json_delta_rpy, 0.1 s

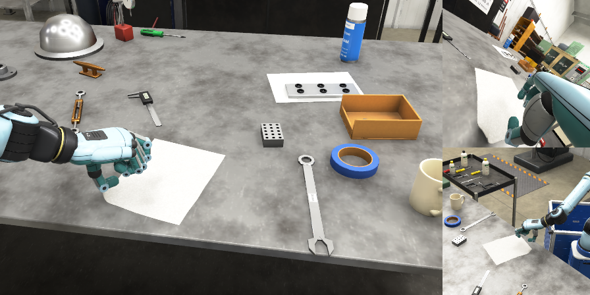R 588 -513 960, -3 -31 -95, -6 -95 31, 28, tips 19 24 128, 19 87 129, 8 52 88, -12 48 78, -26 46 71. Camera -60 -275 1500, 66 -48 -58, -59 -81 0

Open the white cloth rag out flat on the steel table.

{"arm": {"position": {"x": -5.0, "y": -1.9, "z": 0.1}, "rotation": {"roll": 1.0, "pitch": 0.1, "yaw": 3.9}}}
